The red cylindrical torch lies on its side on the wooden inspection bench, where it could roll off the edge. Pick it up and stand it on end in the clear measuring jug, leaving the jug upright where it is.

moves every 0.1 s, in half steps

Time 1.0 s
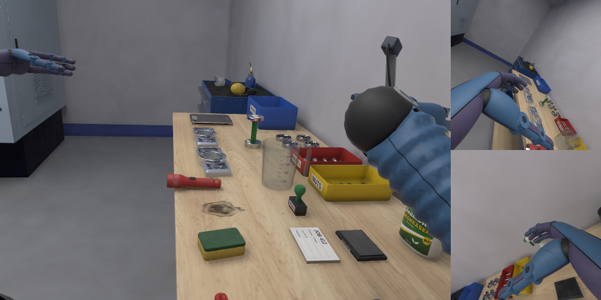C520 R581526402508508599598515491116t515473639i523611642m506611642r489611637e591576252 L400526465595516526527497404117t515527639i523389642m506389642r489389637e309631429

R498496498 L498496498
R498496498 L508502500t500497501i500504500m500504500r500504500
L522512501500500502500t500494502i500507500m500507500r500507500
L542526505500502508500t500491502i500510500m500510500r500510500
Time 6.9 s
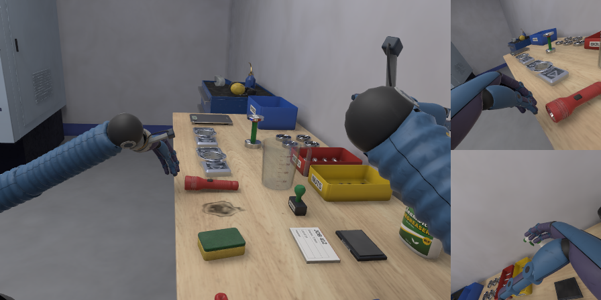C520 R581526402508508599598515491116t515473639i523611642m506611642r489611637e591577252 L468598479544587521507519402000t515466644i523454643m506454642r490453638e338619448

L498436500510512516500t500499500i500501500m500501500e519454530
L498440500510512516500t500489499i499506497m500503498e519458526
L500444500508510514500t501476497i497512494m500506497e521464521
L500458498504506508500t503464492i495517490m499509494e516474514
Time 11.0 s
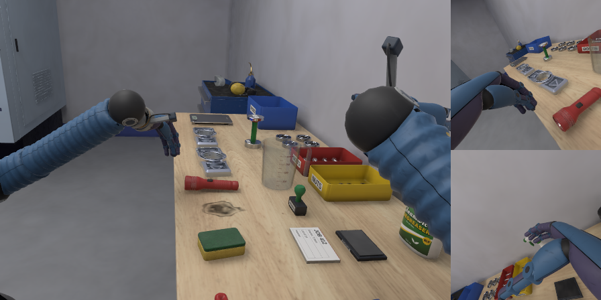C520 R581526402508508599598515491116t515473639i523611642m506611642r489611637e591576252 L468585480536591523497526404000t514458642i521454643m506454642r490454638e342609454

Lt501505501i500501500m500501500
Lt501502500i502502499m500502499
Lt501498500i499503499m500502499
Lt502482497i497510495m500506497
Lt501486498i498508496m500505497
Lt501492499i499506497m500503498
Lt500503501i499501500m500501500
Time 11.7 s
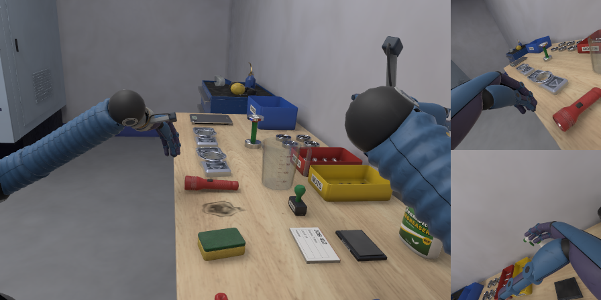C520 R581526402508508599598515491116t515473639i523611642m506611642r489611637e591576252 L468585480536591523497526404000t515460643i524454642m506454642r490454638e342609454

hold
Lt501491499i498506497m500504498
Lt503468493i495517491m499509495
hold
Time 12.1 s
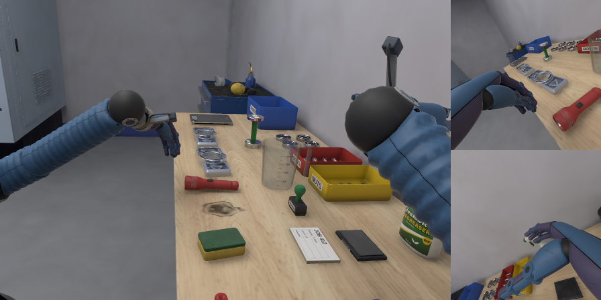C520 R581526402508508599598515491116t515473639i523611642m506611642r489611637e591576252 L468585480536591523497526404000t514460643i523454643m506454643r490454638e342609454

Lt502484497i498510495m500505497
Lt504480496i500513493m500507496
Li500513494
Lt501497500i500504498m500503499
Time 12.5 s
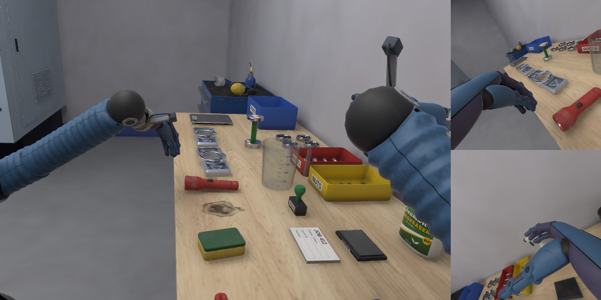C520 R581526402508508599598515491116t515473639i523611642m506611642r489611637e591576252 L468585480536591523497526404000t514459643i523454642m506454642r490454638e342609454

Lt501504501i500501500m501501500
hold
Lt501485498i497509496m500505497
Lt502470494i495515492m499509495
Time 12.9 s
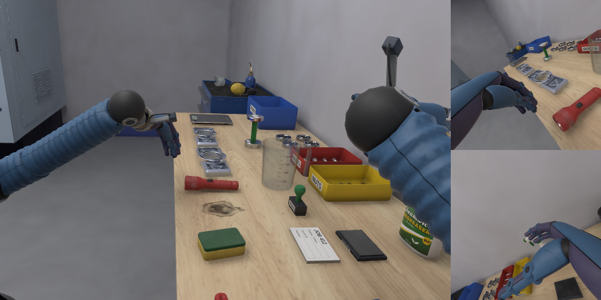C520 R581526402508508599598515491116t515473639i523611642m506611642r489611637e591576252 L468585480536591523497526404000t515462643i524454643m506454643r490454638e342609454

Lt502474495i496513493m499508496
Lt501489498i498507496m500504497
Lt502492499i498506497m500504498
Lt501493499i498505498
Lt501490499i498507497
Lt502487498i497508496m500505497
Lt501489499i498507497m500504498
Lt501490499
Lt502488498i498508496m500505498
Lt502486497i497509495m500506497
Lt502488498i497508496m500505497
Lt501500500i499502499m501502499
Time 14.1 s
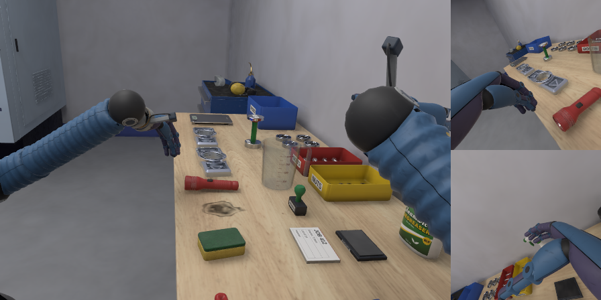C520 R581526402508508599598515491116t515473639i523611642m506611642r489611637e591576252 L468585480536591523497526404000t514459643i524454642m505454642r490454638e342609454

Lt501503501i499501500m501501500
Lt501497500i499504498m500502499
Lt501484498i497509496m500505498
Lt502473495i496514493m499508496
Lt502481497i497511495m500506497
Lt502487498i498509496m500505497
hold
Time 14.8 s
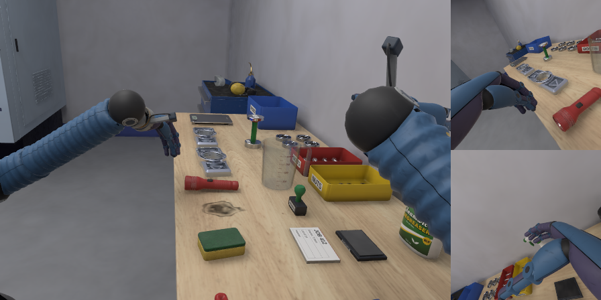C520 R581526402508508599598515491116t515473639i523611642m506611642r489611637e591576252 L468585480536591523497526404000t514460643i523454643m506454643r490454638e342609454

Lt501489498i498508496
Lt501488498i497508496
Lt501490499i497507497m500505498
Lt501494499i498505497m500504498
Lt501490499i498507497
Lt502486498i498509496m499505497
Lt501488499i498508497
Lt501489499i498507497m500505498
Lt501490499
Lt502484497i497509495m500506497
Li497510495
Lt502486498i497509496
L500500498t501492499i498504497m500501498r500496501
L504502496498498498500t500513502i500488500m500491500r499485502
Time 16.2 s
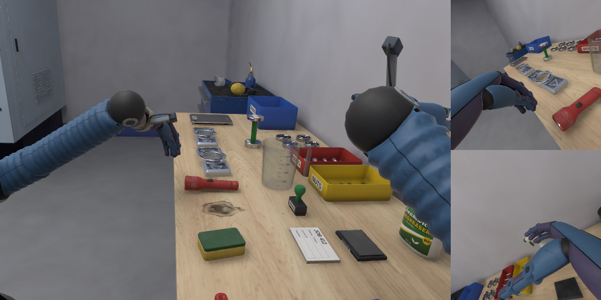C520 R581526402508508599598515491116t515473639i523611642m506611642r489611637e591576252 L468586479536591523497526403000t515459643i524453643m506453642r490452638e343609454

L510506494498496494500t501533501i501471501m501468502r500471501
L512508494498496494500t500542499i501467501m500462501r500469499
L514510494496494494500t500534497i499477500m500473499
L514510494496494492500i498484499m500487498r500487499
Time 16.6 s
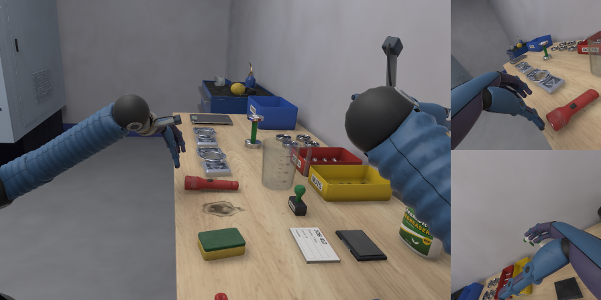C520 R581526402508508599598515491116t515473639i523611642m506611642r489611637e591576252 L471588478539589522502523403067t515500643i524420643m506416643r490419638e346611454

L516512494496494492500i499492499m500496499r500492499
L514512494496494492500
L514512494496494492500r500497500
L516510492496494492500
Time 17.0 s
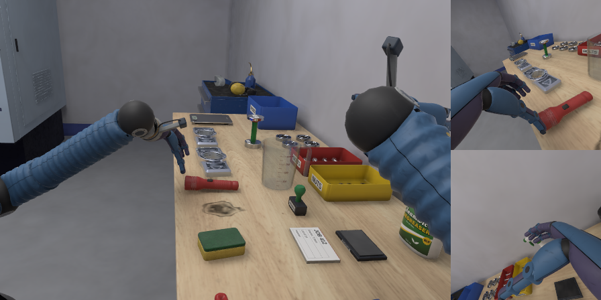C520 R581526402508508599598515491116t515473639i523611642m506611642r489611637e591576252 L475591477543588521507520402076t515504642i523413642m506413642r489412637e349616452

L516508492496494494500
L512506494496496496500
L508502494498498496500
hold
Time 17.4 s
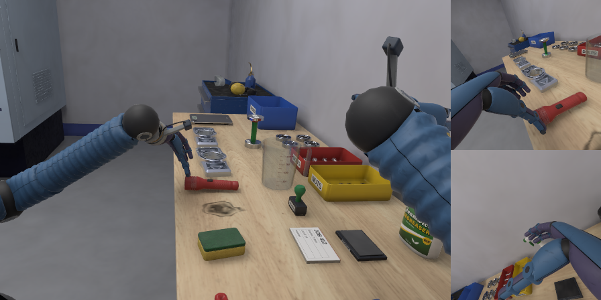C520 R581526402508508599598515491116t515473639i523611642m506611642r489611637e591576252 L478593475545587520510518402076t515504642i523413642m506413642r489412638e353618451

L498498498
hold
hold
L500518502500498500500t500497501i500503500m500504500r500503500e496506498
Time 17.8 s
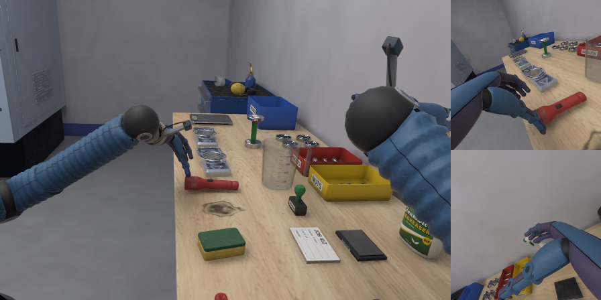C520 R581526402508508599598515491116t515473639i523611642m506611642r489611637e591576252 L478593475545587520510518402076t515504642i523413642m506413642r489412638e353619451

L504538504t500495501i500505500m500505500r500505500
L508552508m500505500r500505500
L510552508t500496501i500505500m500505500r500505500
L510548506t500496501i500505500m500505500r500505500
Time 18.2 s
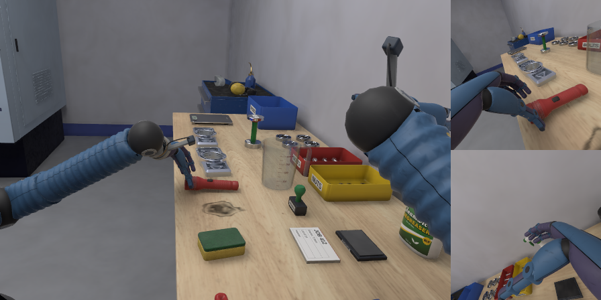C520 R581526402508508599598515491116t515473639i523611642m506611642r489611637e591576252 L481604477545587521511518402064t515498643i523419643m506420642r490418638e351623448

L508538504t500496501i500505500m500505500r500505500e496516490
L502522500t500497500i500505500m500505500r500505500e498506494
L498506500t500502499i500506500m500505500r500505500
Li500506500m500505500r500505500
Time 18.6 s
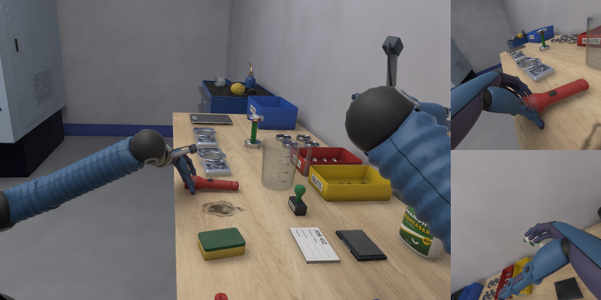C520 R581526402508508599598515491116t515473639i523611642m506611642r489611637e591576252 L482609477545587521511518402056t515497643i523427643m506426642r490425638e350624447

Li500506500m500505500r500505500
Li500506500m500505500r500505500
Li500501500m500505500r500505500
Lm500505500r500505500
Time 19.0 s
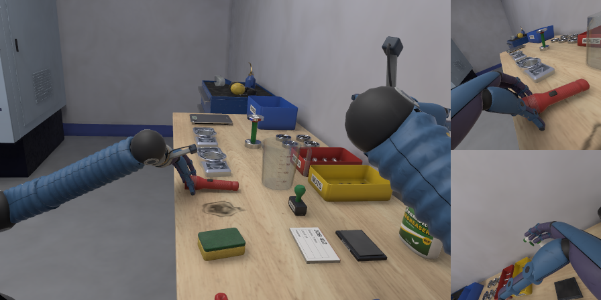C520 R581526402508508599598515491116t515473639i523611642m506611642r489611637e591576252 L482609477545587521511518402052t515498643i523430643m506432642r490431638e350624447

Lm500505500r500505500
Lt500493502i499506499m500502499r500506500
Lt500479503i498513496m500505497
Lt501465503i498519494m500508496r500502500
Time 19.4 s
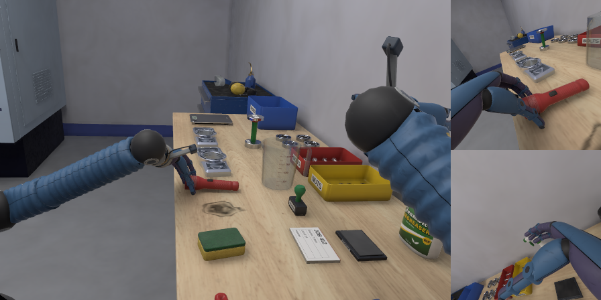C520 R581526402508508599598515491116t515473639i523611642m506611642r489611637e591576252 L482609477545587521511518402046t515494645i523432642m506433642r489435638e350624447

Lt501464501i498520493m500510496r500506498
L498494500i498522493m500512496r500508497
L496482498m500513495
L496466498t500470500r501509497
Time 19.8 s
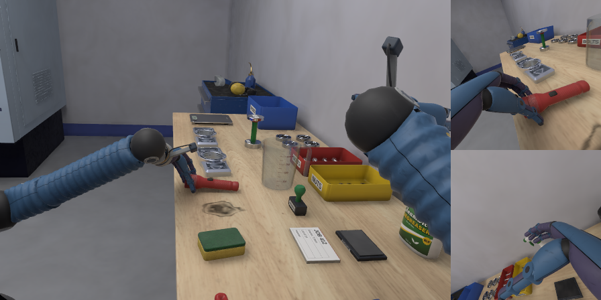C520 R581526402508508599598515491116t515473639i523611642m506611642r489611637e591576252 L481607477545587521511518402042t515490646i523432643m506433643r489435638e351624447

L496448498502500502500
L498436498502502504500
L500430498506508510500e523456527
L502430500510514516500e519446532
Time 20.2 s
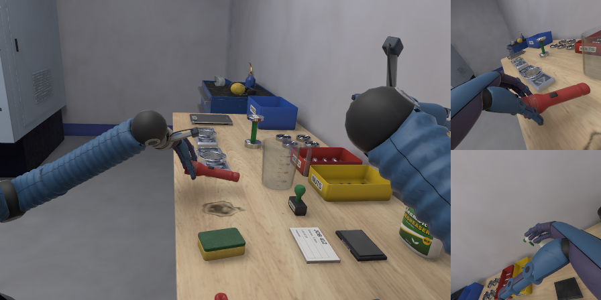C520 R581526402508508599598515491116t515473639i523611642m506611642r489611637e591576252 L482594477541589522506522403042t515489646i523433643m506433643r490435638e355618451

L500436502510512516500e517452528
L498448500506510512500
L496468500
L496486498502502500500
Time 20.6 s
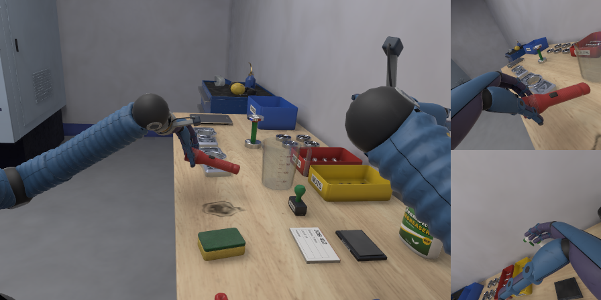C520 R581526402508508599598515491116t515473639i523611642m506611642r489611637e591576252 L482586477535591524499526403041t515489646i523433643m506433643r490435638e358610456

hold
hold
L502472504502502502500
L508448506506506508500
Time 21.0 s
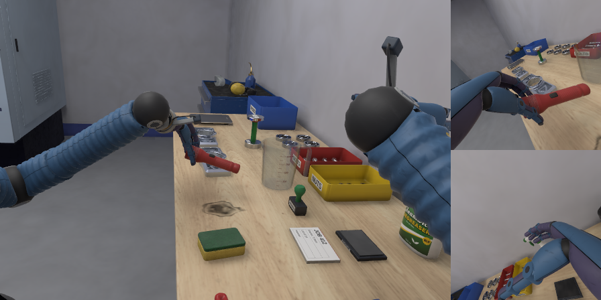C520 R581526402508508599598515491116t515473639i523611642m506611642r489611637e591576252 L482583478534591525497527404041t515489646i523433643m506433643r490435638e359609456

L514432506510512516500
L520430503515518524500t500471499r500508497e533432527
L524426501517520526500
L528426503517520526500
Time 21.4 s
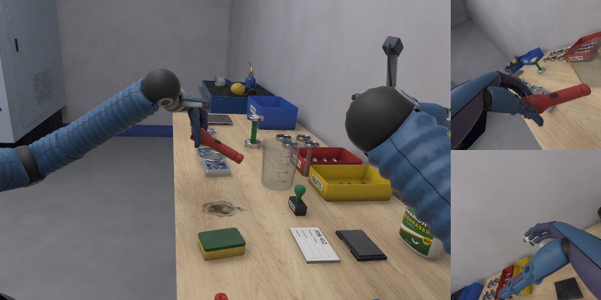C520 R581526402508508599598515491116t515473639i523611642m506611642r489611637e591576252 L487569479522593531480535409043t515491645i523433643m506433643r489435638e366596462

L532430501517522526500
L534434503517522526500
L538436503517520526500
L542438507517520526500
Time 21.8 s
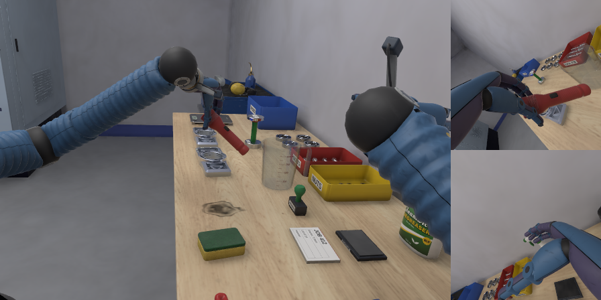C520 R581526402508508599598515491116t515473639i523611642m506611642r489611637e591576252 L493558480510592539461539417043t515491645i523433643m506433643r489435638e375582465

L546442507517522526500e542436507
L548446509517522526500
L550450511519520524500t500470501i498520493m499512496r501507498
L552456511519520524500
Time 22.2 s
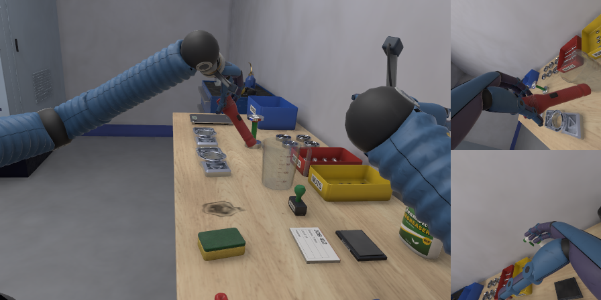C520 R581526402508508599598515491116t515473639i523611642m506611642r489611637e591576252 L505546483497586551439539431042t515490646i524433643m506433643r489435638e385568466

L554462513517522526500
L556464513517522526500
L558470514517520526500
L562474514517520524500
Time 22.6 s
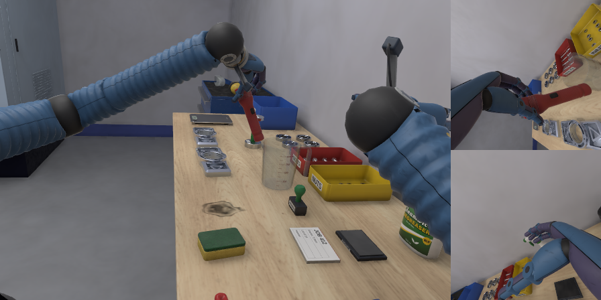C520 R581526402508508599598515491116t515473639i523611642m506611642r489611637e591576252 L518539487489578562422532446041t515489646i524433643m505434643r490435638e394558465

L564478516517522524500e550462487
L564484516519522526500e546462487
L566486516519522526500
L566492518517522526500
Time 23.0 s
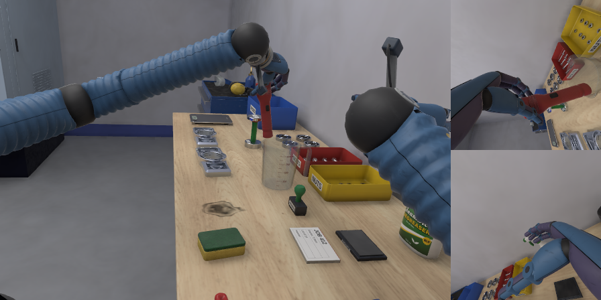C520 R581526402508508599598515491116t515473639i523611642m506611642r489611637e591577252 L532536492485566573410521462041t515489646i524433643m505434643r490435638e404550462

L566492518517522524500
L560494516515520522500
L552496513510514516500
L540494511506508508500
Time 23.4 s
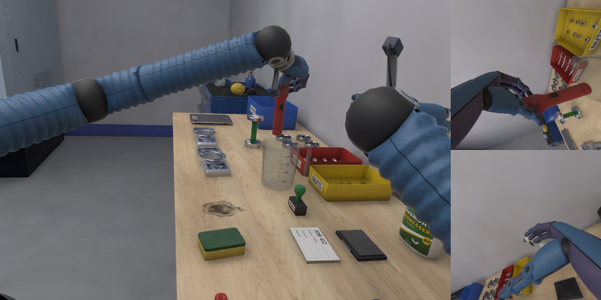C520 R581526402508508599598515491116t515473639i523611642m506611642r489611637e591576252 L545535496485557581404510475041t515489646i524433643m505434643r490435638e414545458

L520496507
L504498502t501472499i497520493
hold
hold
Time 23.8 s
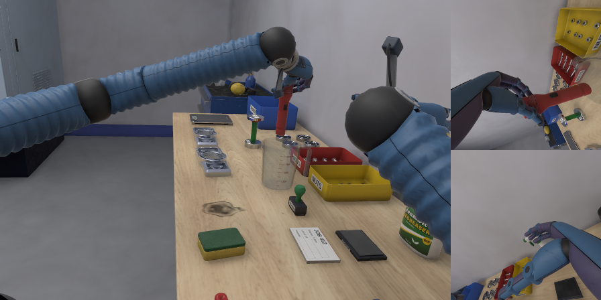C520 R581526402508508599598515491116t515473639i523611642m506611642r489611637e591576253 L547535496485557581404510475043t515490645i523433643m505434643r490435638e416545457

L498514498e506510498
L502536496502500500500t501472500e502516500
L502560496
L502576496504500500500
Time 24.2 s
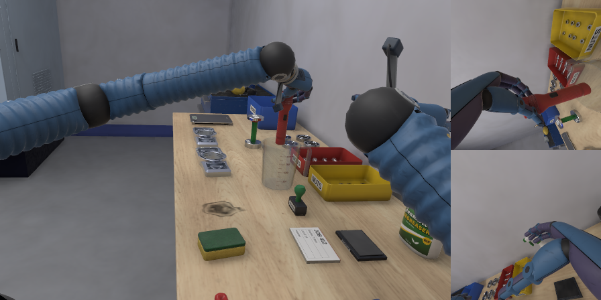C520 R581526402508508599598515491116t515473639i523611642m506611642r489611637e591577252 L548545496485556582404510476043t515491645i523433643m505433644r490435638e415548457

L500580496
L496580498502500500500
L494580500e496546500
L496578500e498546498
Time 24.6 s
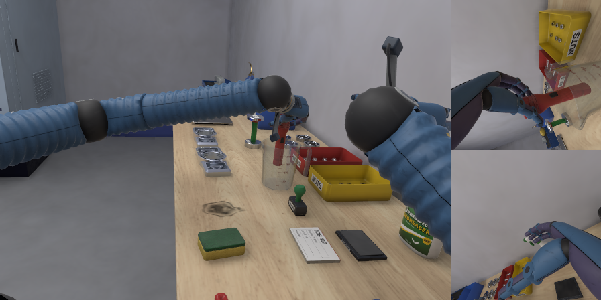C520 R581526402508508599598515491116t515473639i523611642m506611642r489611637e591577253 L548563496485554583404510476043t515491645i523433643m505433644r490435638e413558458

L496568500e500538498
L496558498
L496540498
L498528498
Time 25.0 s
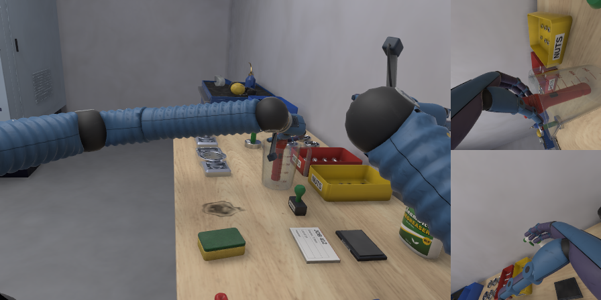C520 R581526402508508599598515491116t515473639i523611642m506611642r489611637e591576252 L548575496485554583404510476043t515491645i523433643m505433644r490435638e412565458

L498520498
L498514498t499472501r500507498
hold
hold
hold
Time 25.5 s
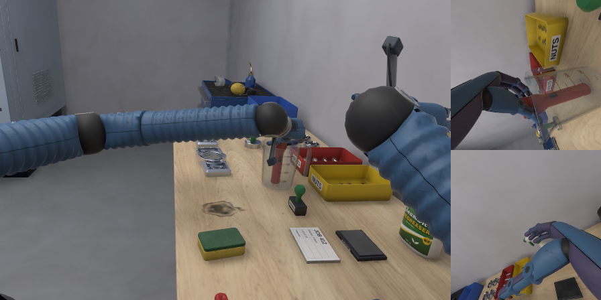C520 R581526402508508599598515491116t515473639i523611642m506611642r489611637e591576252 L548577496485554583404511476042t514490645i523433643m505433643r489435639e412567458

L496504500
L496504500t501480500i498515495m501509496r501506498
Lt501493501i499505499m500503499r500502499
Lt501500500i500499500m500499500r500499500
Lt500500501
hold
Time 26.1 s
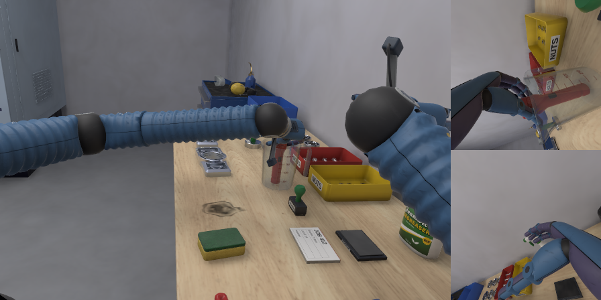C520 R581526402508508599598515491116t515473639i523611642m506611642r489611637e591577252 L548578496485554583404511476047t513492645i523431643m505431644r489433639e412567458

Lt501500500i500500499m500500499r500499500
Lt501502500i500497500m500497500r500497500
Lt501506498i500492499m500492499r500493499
Lt501508498i500490500m501489499r501491499
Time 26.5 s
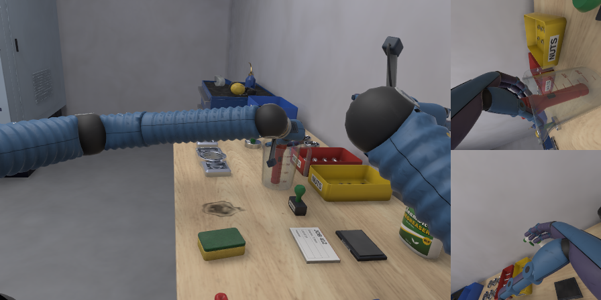C520 R581526402508508599598515491116t515473639i523611642m506611642r489611637e591576252 L548578496485554583404510476052t514495645i523427643m505428643r489430639e412568458

Lt501506498i500494500m501493499r501492499
L498494500t501501499i500499500m501498499
L498480498t500498500
L500460494t500497500
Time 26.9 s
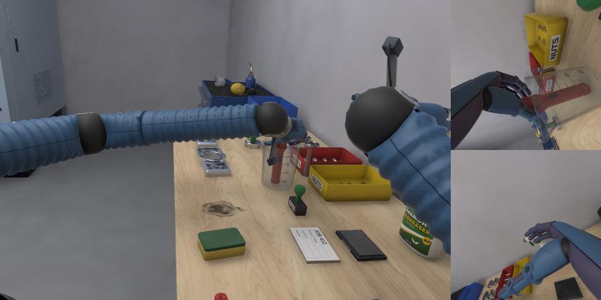C520 R581526402508508599598515491116t515473639i523611642m506611642r489611637e591576252 L548577496485554583404510476063t515499643i523422643m506422642r490422638e412567458

L504436486t500497500m500501500e518466496
L505422474t500497500
L503418452t500498500
L502422432t500499500
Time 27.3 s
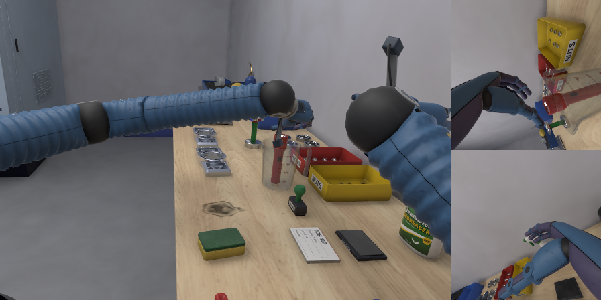C520 R581526402508508599598515491116t515473639i523611642m506611642r489611637e591577252 L550561488485554583403510476058t515495643i523422642m506423642r490422638e415559458

L506434418
L510448416
L510466428e534478483
L505476450e530484485
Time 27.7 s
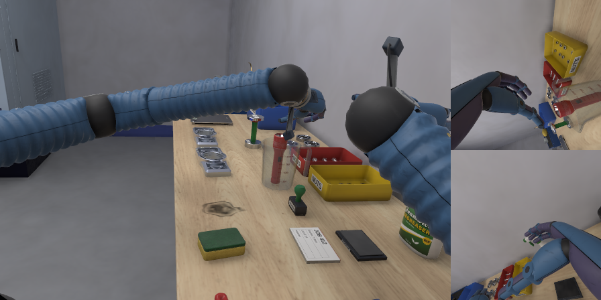C520 R581526402508508599598515491116t515473639i523611642m506611642r489611637e591577253 L552552473485554583403511476057t515494644i523422642m506423642r490422638e421554455

R496496500 L499484474e516494492
L498494492500500500500
L496498500
hold
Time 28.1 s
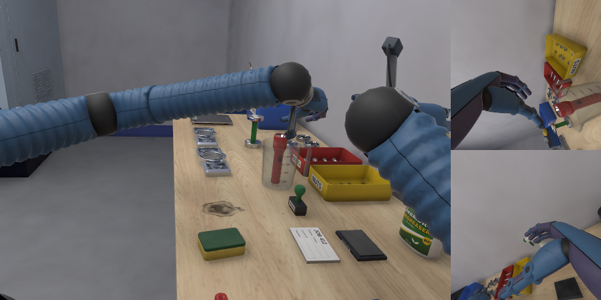C520 R581526402508508599598515491116t515473639i523611642m506611642r489611637e591577253 L552551470485554583404510476057t515494644i523422642m506423642r490422638e422552454

hold
hold
hold
hold
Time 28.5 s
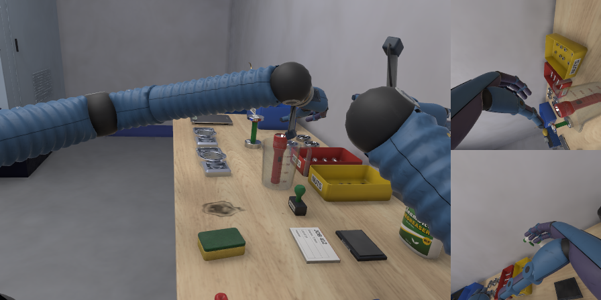C520 R581526402508508599598515491116t515473639i523611642m506611642r489611637e591577252 L552551470485554583404510476057t515494644i523422642m506423642r490422638e422552454

hold
hold
hold
hold
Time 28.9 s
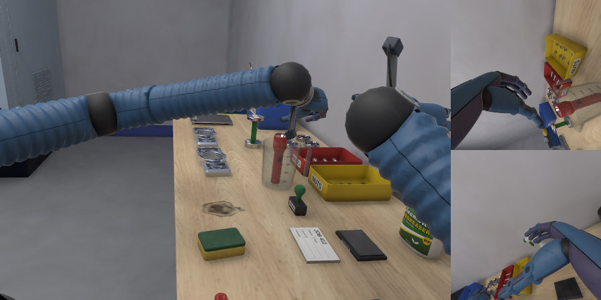C520 R581526402508508599598515491116t515473639i523611642m506611642r489611637e591577253 L552551470485554583404510476057t515494644i523422642m506423642r490422638e422552454

done
